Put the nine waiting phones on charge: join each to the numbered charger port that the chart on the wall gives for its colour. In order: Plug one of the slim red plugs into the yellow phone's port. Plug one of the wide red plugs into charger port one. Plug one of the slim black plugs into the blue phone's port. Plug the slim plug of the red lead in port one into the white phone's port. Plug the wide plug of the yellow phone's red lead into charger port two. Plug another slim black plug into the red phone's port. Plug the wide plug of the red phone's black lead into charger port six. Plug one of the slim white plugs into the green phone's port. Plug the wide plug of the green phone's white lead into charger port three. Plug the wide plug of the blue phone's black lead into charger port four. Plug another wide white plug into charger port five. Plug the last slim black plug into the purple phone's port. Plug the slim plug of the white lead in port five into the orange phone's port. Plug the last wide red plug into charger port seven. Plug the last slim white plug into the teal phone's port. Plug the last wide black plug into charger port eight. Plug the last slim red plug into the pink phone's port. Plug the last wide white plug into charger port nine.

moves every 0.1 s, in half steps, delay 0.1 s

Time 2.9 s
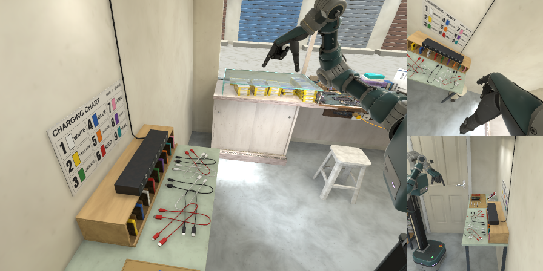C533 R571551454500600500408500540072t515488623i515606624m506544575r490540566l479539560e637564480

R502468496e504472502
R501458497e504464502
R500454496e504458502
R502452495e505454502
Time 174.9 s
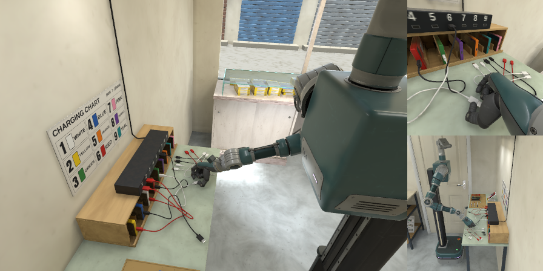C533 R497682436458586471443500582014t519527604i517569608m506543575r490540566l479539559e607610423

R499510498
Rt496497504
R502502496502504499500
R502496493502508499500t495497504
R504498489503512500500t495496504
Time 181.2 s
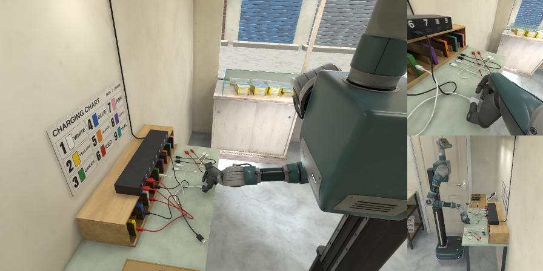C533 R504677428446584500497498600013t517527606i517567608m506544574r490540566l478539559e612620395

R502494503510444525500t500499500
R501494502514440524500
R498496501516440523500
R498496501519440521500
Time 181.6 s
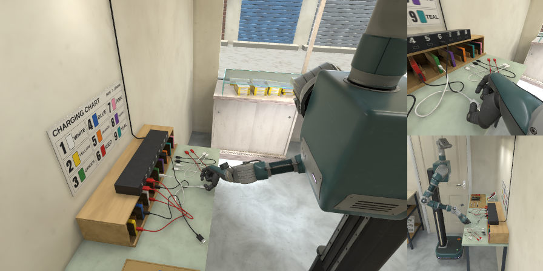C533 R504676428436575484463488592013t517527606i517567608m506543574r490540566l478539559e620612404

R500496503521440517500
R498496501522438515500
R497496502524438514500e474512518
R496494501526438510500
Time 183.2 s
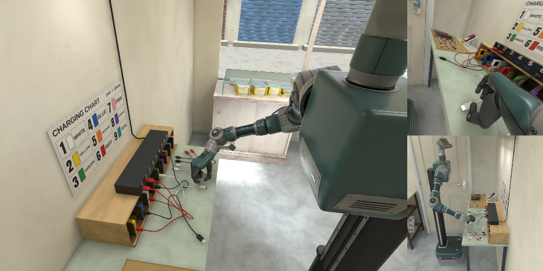C533 R503674428502593464427477436013t517527606i517567608m506543574r490540566l478539559e588600443

R495504494513440474500
R495504494510442471500
R498506494506446472500
R498506494504454476500
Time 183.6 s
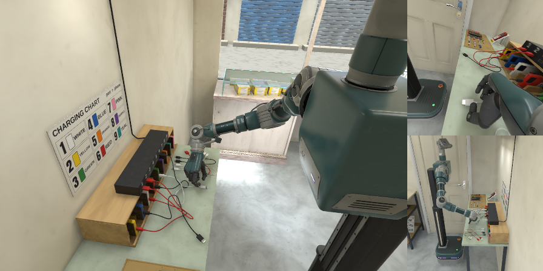C533 R503675428531593480458494409013t517527606i517567608m506543574r490540566l478539559e567600446

R499510493501466479500
R499514496499478483500
R502512496498490488500
R502506496
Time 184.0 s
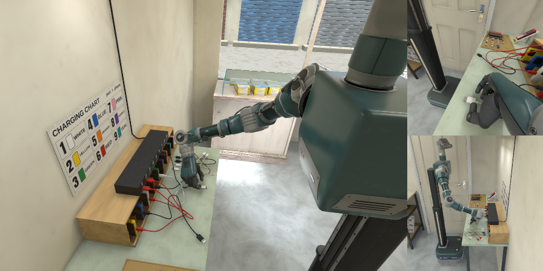C533 R503677428548587491482500402013t517527606i517567608m506543574r490540566l478539559e552602441

hold
hold
hold
hold
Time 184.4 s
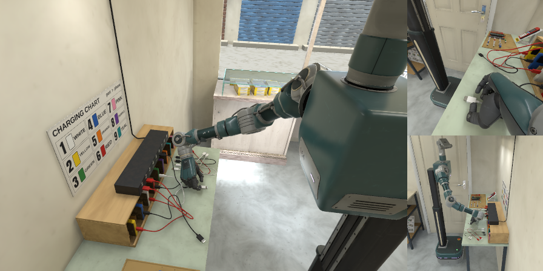C533 R503678428550586491483500401013t517527606i517567608m506543574r490540566l478539559e550602440

hold
R503498498
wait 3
R508508497502488499500
R513516494500480497500
R514518492499484498500
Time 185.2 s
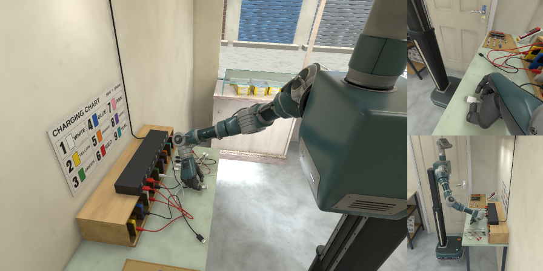C533 R504679428551586493486500401013t517527606i517567608m506543574r490540566l478539559e549602439

R511516494500494500500
R509514495
R506510498
R503504498
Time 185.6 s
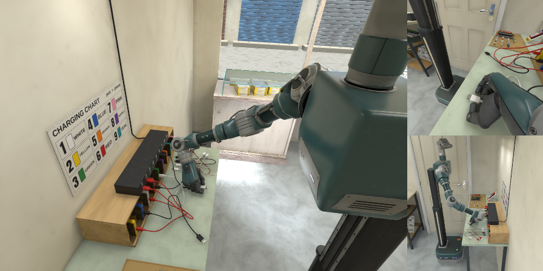C533 R506683427552585496493500400013t517527606i517567608m506543574r490540566l478539559e548604438

hold
Ri499501500
hold
Rt500502501i500498501
Rt500505501i501496501
hold
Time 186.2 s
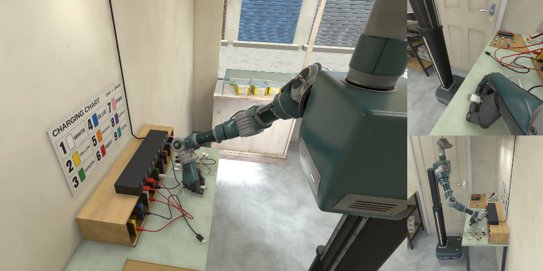C533 R506683427552586496493500400012t518527606i518566608m506543574r490540566l478539559e547604437

Ri500495500
Rt499502500i500495500
Rt499502500i500495500
Rt499500500i500500501
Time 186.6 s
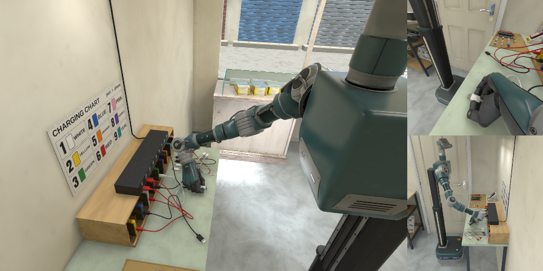C533 R505683427552586496493500400006t518531607i518560608m506543574r490540566l478539559e547604437

Rt499501499i500498499m500500499r500500499
R503496498t500504497i501496497m500500497r500500497l501501498
R503486498t500506497i501494497
R502478499t500504498i501495498m500500497r500500497l501501497
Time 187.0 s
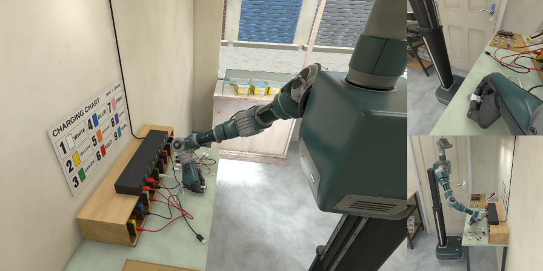C533 R506682427552586496493500400004t518532606i518560607m506544572r490540564l479540558e548604438

R500476497t500503499i501495499m500500497r500500497
R502476496t500502500i501496499m500500497r500500497l500500498
R502476496m500500497r500500497l500500498
R502482499t500502499i500496498m500500497l500500498
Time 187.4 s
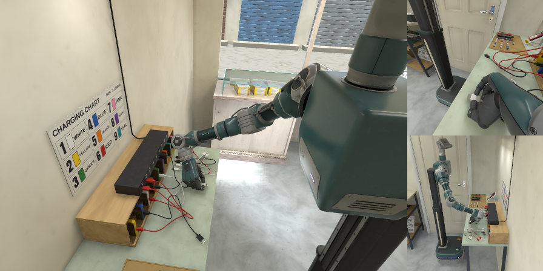C533 R506678427552586496493500400004t518533606i519560608m506544569r490540561l479540555e550602440

Rm500500497r500501498l500501498
hold
hold
R499480498493500508500e512500503
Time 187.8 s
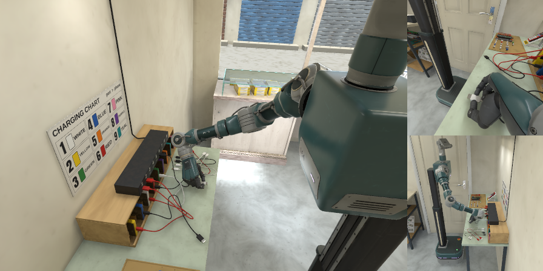C533 R505676427552586496493500400004t518533606i518560608m507544565r490541559l478541553e550602441

R496460498490504516500
R494454499483520521500
R492460499479538522500m500501500r500501499
R490466500473550521500t500503498i501495497m500501499l500500499
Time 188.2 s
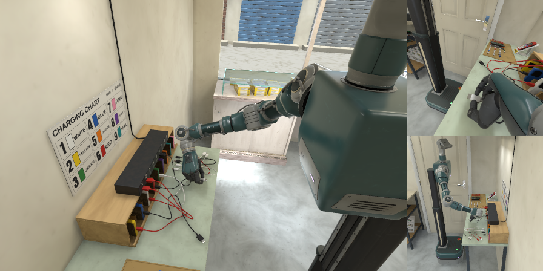C533 R504670427541590485485490402004t518533606i518560608m507544565r490541559l478541553e556600443

R487468500471556518500t500504498i501494497m500501498r500501498
R487474500468558515500t500505498
R489478499467558513500t500506497i501493496l500501499
R490480497466558512500i501492496r499501499
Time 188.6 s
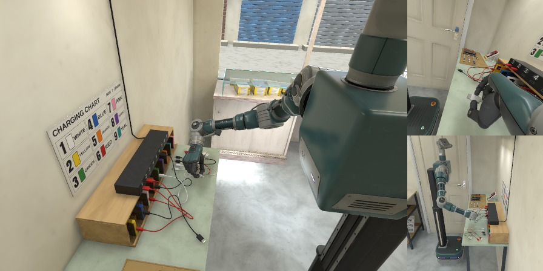C533 R500664426518587455452468419005t518533606i518559608m507545563r490542557l478541552e569600446

R492480496466558509500m500500499e562526472
R491482495464558506500
R489486493461556503500
R488488494462556500500
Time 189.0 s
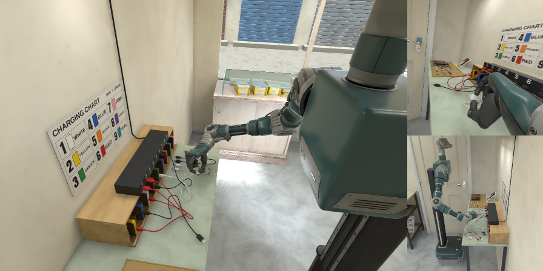C533 R496659425490573433427449455005t518533606i518559608m507545563r489543556l478542551e582604441

R485488494462554500500
R485486491460554498500
R486486488458554495500
R486488488458554492500
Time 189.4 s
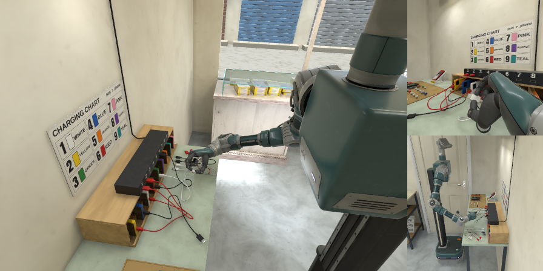C533 R492656424463553424418443500004t518533606i518559608m507545562r489543556l478542551e592610431

R484488487459552489500e547530430
R483488485459552487500
R482490484459552484500
R481490482459550481500
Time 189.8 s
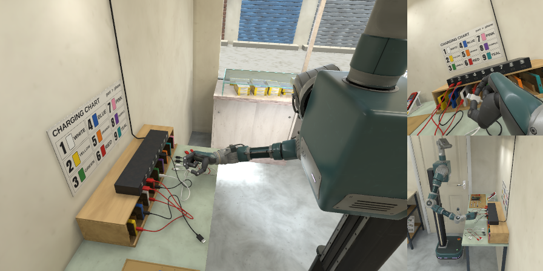C533 R488653422439535429422457546004t518533606i518559608m507545562r489543556l478542551e602616418

R478490482460550478500
R476490483463548476500
R476492483468546472500
R475490484471544470500
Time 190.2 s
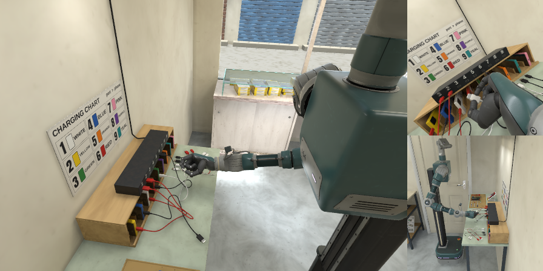C533 R483651419422529444439485578004t518533606i518559608m507545562r489543556l478542551e609617408

R473490485475540469500
R473492485481536469500
R474494487484534467500
R475494484490532465500e453512522
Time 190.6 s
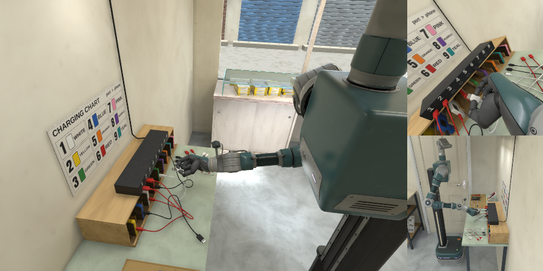C533 R477650417416538461462511592004t518533606i518559608m507545562r489543556l478542551e609616410

R475494484493532462500e440520512
R472496484497530461500
R469496484501530459500
R468496482508528455500
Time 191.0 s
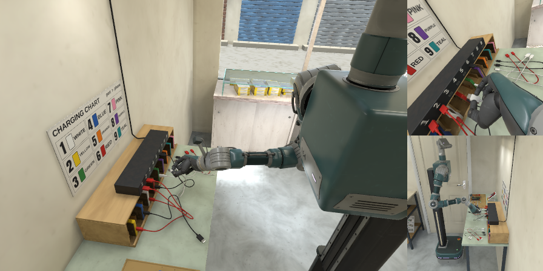C533 R472649415421557477487522597004t518533606i518559608m507545562r489543556l478542551e597621411

R466494483512526454500
R466496486515524458500e381524466
R466498489517522464500e388512468
R467502490516516472500e409504475
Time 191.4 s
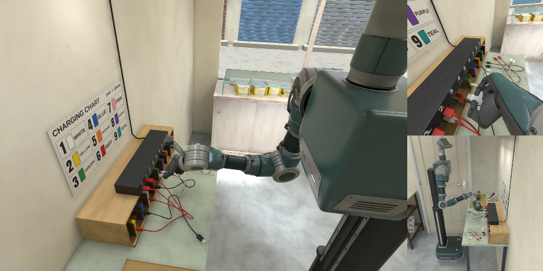C533 R466649413439579495511514598004t518533606i518559608m507545562r489543556l478542551e575628404

R471502492512508480500t500505497i501494496
R483500495508502488500t500504498i501494497
Rt500501499i500497498
Rm500500501l501499501
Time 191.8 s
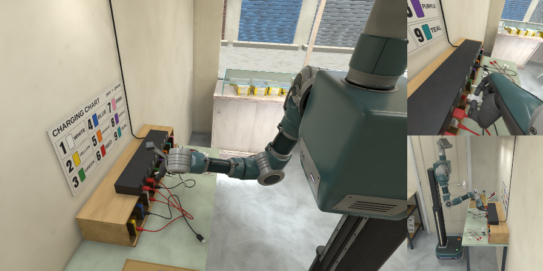C533 R461650412450586505517505598004t518533606i518559608m507545562r489543556l478542551e561628400

Rm500500502r500499501
Ri501496498
R499500498t500502499
R492500499i501495498
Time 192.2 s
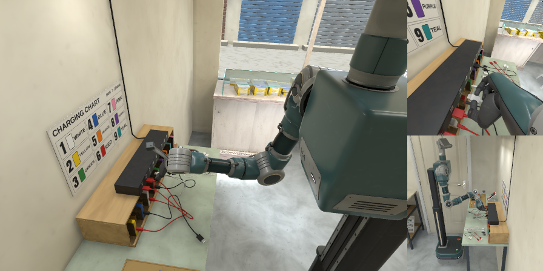C533 R461650412450586505517505598004t518533606i518559607m507545564r490542557l478541552e561628400

R486500501m500500499r500501499
R483500501l500500499
R484500500
R489500499
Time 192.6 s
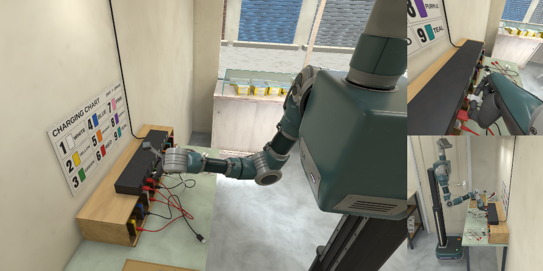C533 R458650413450586505517505598004t518533607i518559608m507545564r490543557l478541551e558628400

R492498499
R490498497
R489498499
Rt501504498i501494497
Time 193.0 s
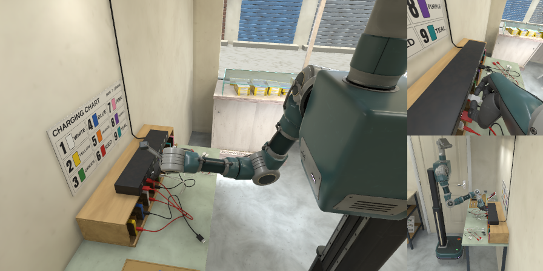C533 R456650413450586505517505598005t518533607i518559608m507545563r490543556l478541551e556627399

R495500497t501505498i501493496m500500499l500501500
R498500497t502506497i502492495
Rt502507496i502491495
Rt502508496
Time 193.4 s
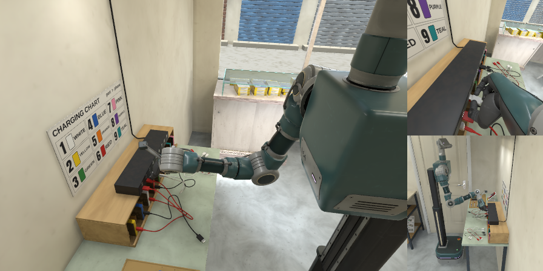C533 R456650413450586505517505598004t518533607i519559608m507545563r490543556l478542551e555627399

Rt502511494i502488493
R490498497t502517491i503483489m500500501
R483498498t502518490i503482488
R479496499498500501500t503520489i504481487
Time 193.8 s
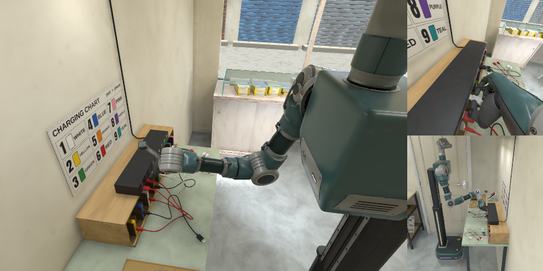C533 R455650413450586505517505598004t518533607i519559608m507545563r490543556l478542551e555627399

R478496497
R482498496500500500500m500500499
hold
R491500495
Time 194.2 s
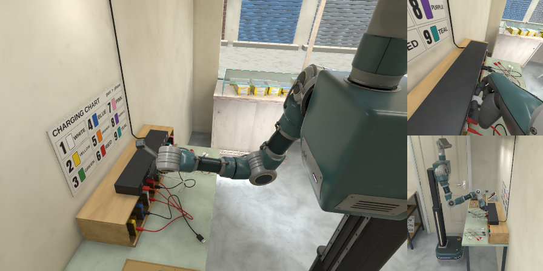C533 R453650414450586504518505598004t517533607i518559608m507545563r490543556l478542551e553627398

R493500495
hold
hold
R489500496
R485500494
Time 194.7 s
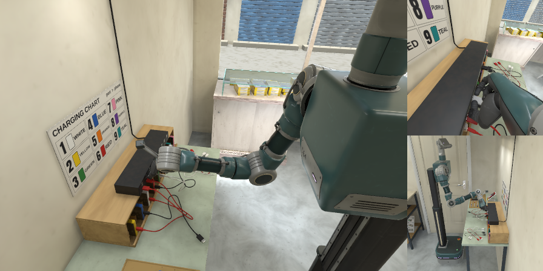C533 R453650413450586504517505598004t517533607i518559608m507545562r490543556l478542551e553627398

R483500495
R482500496
hold
Rt504520488i504480488r500500499
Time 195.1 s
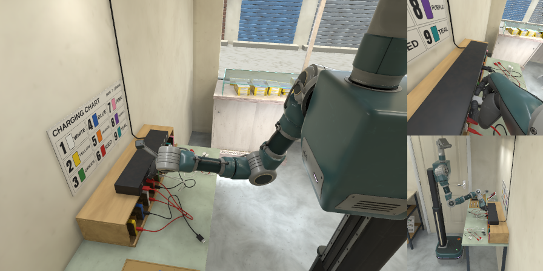C533 R453650414450586504518505598004t516533606i518560608m507545562r490543556l478542551e552627398

R486500496
R491500495
R491500495
R491500495
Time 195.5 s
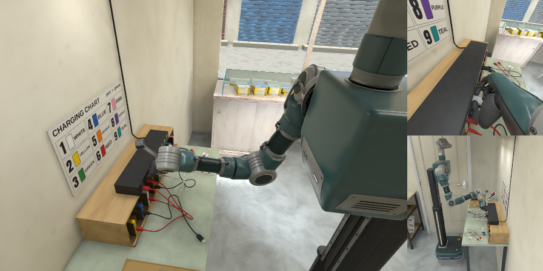C533 R453650414450586505518505598004t516533606i519560608m507545562r490543556l478542551e552627398

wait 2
R495500497t502510495i502489495
R500498497t500499500i500499500e503498510
R505500496i500501500
R508504494t499498500i499502500
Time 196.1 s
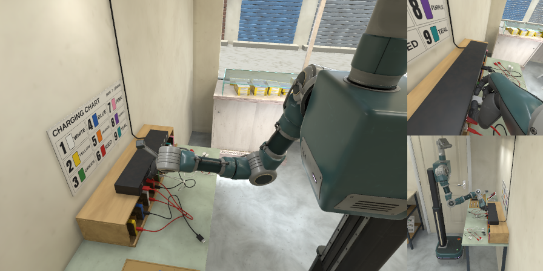C533 R453649414450586504518505598004t516533606i519560608m507545562r490543556l478542551e553627399

R519506492t500497501i500503500
R529506492t500496501i500503500
R532506492t499495501i500503499
R528504493t498496500
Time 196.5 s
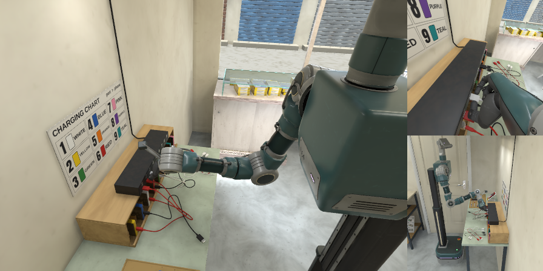C533 R456650413449586504517505598008t517531607i519563608m507545562r490543556l478542551e556627399

R518502496t498497500
Rt500499500m500499502r500499502l500499501
Rt501502500m500499506r500499504l500499502
Ri499500501l501498505
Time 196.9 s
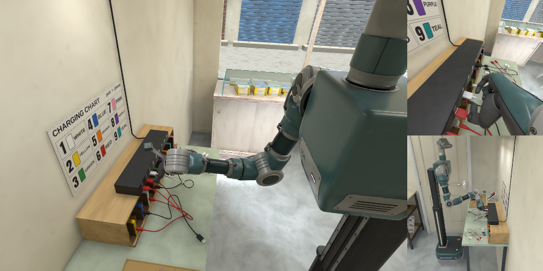C533 R460651412450586504517505598013t516527607i518565607m507544563r490543556l478542551e559628399

Rt501503500i499498501m500500509r500498508l502498508
R505490496t501505499i500495500
R506484495t501504500i501495500r500499505
R506480488t501503500
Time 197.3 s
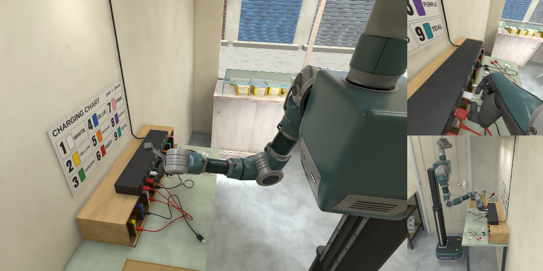C533 R460650412450586504517505598008t517530607i518563608m507543573r490540564l479539559e559628399

R507484479t500502500i500498500
R501488466t500502500
R498496458t500499499i500498499l500500499e488502484
R495502458t501502498i501495498m500500498r500500498l500500498e488502484
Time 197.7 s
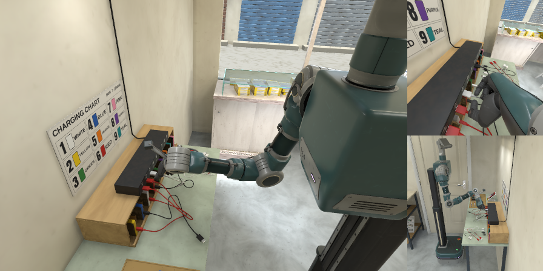C533 R461647409450586504517505598003t517534607i518559608m507544574r490540566l479539560e559628397

R495508465t500499500i500499500m499500500r500501500l500500499e490502485
R497514477t500503499i500498499m499500500r500500499e496502488
R498518488t500500501i500503501m500500502r500500501l500500501
R500514497i500502501m500500501
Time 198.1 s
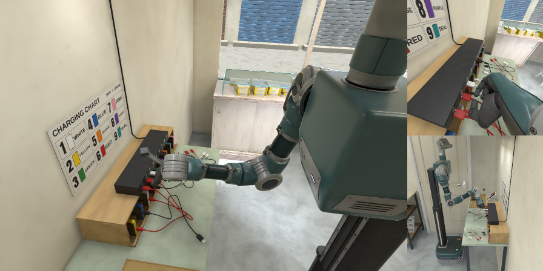C533 R459649402450586504517505598001t518534606i519557607m506544573r490540565l479539559e557629394

hold
hold
hold
R499498498t500505500i500495500
R494498502
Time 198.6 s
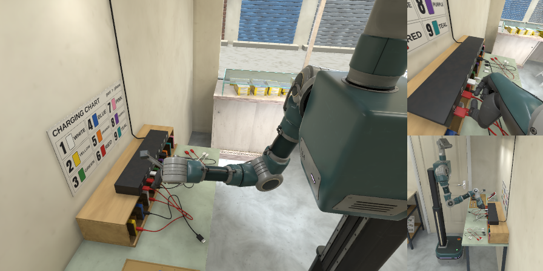C533 R459651402450586504517505598001t518535606i519558608m506544574r490540566l479539560e557629394

R491498502i501495500
R490498500t500502500i501496499
R486496498t500502500i501495499
R480494498501500502500t500503500
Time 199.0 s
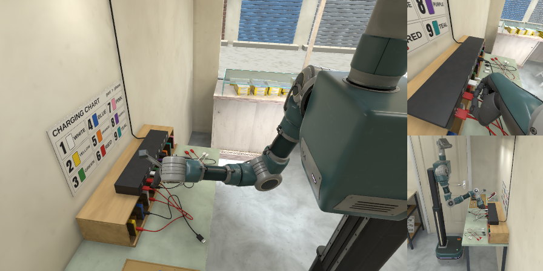C533 R458651403450586504518505598000t517540606i519554608m506543574r490540566l479539560e556629394

R479494496t500504500i500495499
R478496497
Rt501499500
Rt501502498i501497498
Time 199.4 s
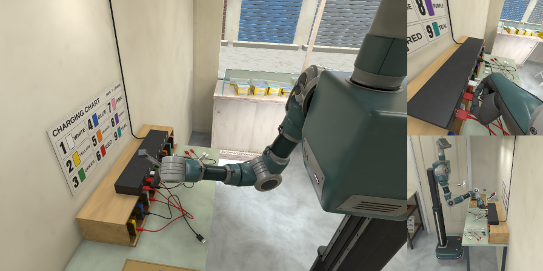C533 R458650403450586505518505598000t517541607i519553609m506543574r490540566l479539560e555628394

Rt501506496i501493496m500500498r500500498l500500498
Rt502511494i502490494m500500497r500500497l501500497
R480498498t502511494i502489494r500500498l501500498
R489496496t501507496i501493496m500500499
R498494497t500499499i500500499m500500502r500500502l500500502
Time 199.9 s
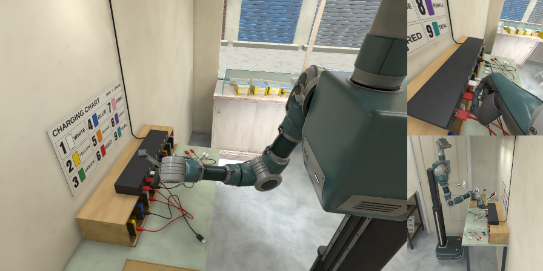C533 R458650403450586505518505598000t518542606i520554607m506543571r490540563l479539557e555628394

R503494498t500494500i499505500
R508490497t500493501i499505501m500500502r500500502
R508486491t500493501i499506501m500500501l500500501
R509484483t500497501m500500501
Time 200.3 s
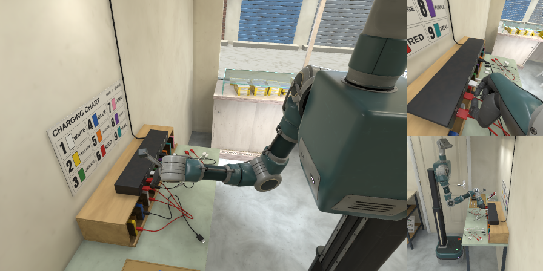C533 R458649402449586505517505598000t517536606i518558608m506543574r490540566l479539559e556629394

R504486469i500501500
R498492458t500501500i500499500e486500483
R495500458e485498484
R496508465
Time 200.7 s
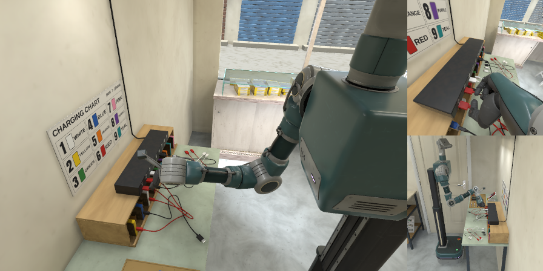C533 R458647396449586505517505598002t517534606i518560608m506543574r490540566l479539560e555629391

R497516477
R497520487
R499514496
hold
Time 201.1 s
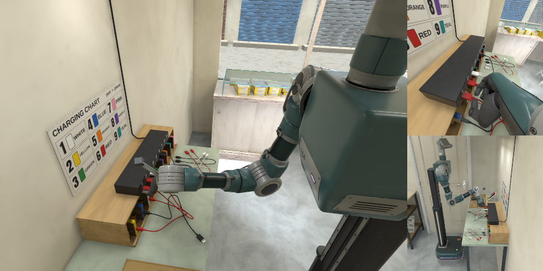C533 R457650393450586505518505598002t517535606i518560608m506543574r490540566l479539560e554629389

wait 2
R502500499t500504500i501495500
R500502497499500498500
R496502498i500495500
R490500497i500495500
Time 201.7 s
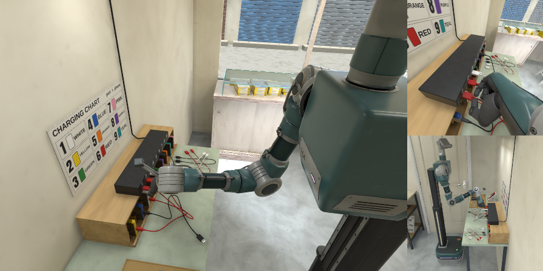C533 R457651393450586505518505598000t517538606i519556608m506543574r490540566l479539560e554629388

R486498496t500501500i500495499
R483496495t501503500i501495499
R481496495t501504500i501495499
R479496496t501504500
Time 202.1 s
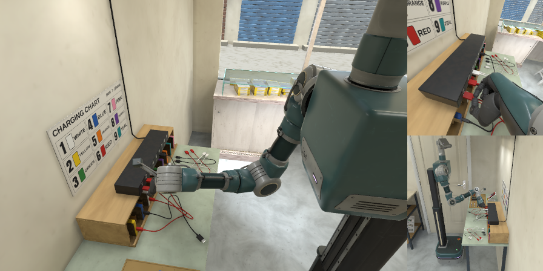C533 R457651393451587505518505598000t517539607i519554608m506543574r490540566l479539560e553629388

Rt501505500
Ri501494498
Rt501506499
Rt501501499
R482498496i500498499
